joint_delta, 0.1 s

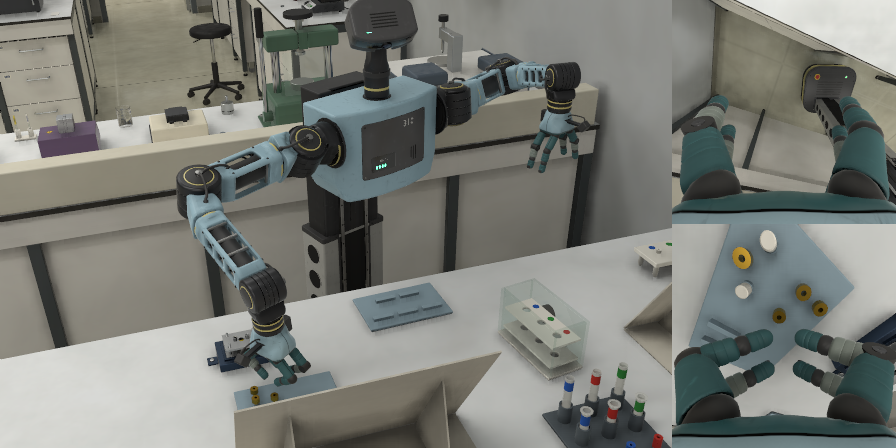R joints 53 90 -67 90 -85 78 -19, 385 -525 45, -3 8 -100, -95 -30 1, 18, tips 19 -17 109, 19 17 109, -19 17 109, -19 -18 109. L joints 97 110 -77 134 -78 106 -64, 280 402 211, 0 0 -100, 0 -100 0, 112, tips 19 66 131, 19 -66 131, -19 -66 131, -19 66 131. Torso joints 757. Base. Camera 1361 -1053 988, -72 50 -48, 59 81 -4

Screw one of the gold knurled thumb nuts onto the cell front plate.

R495486497486488489467501t500500500i500500500m500500500r500500500 L500501500501500500500500 B500500500
